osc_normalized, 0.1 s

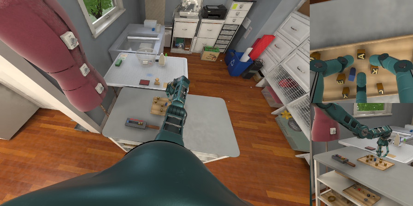R 661 -47 801, 0 0 -100, -64 -77 0, 32, tips 0 -25 152, 22 12 152, -20 12 152. Base. Camera 102 10 1495, 57 8 -82, 14 -99 0

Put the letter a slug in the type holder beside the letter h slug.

[-0.007, 0.005, -0.022, 0.000, 0.000, 0.000, 0.57, 0.000, 0.000, 0.000, 0.000, 0.000, 0.000, 0.000, 0.000, 0.000, 0.000, 0.000, 0.000]
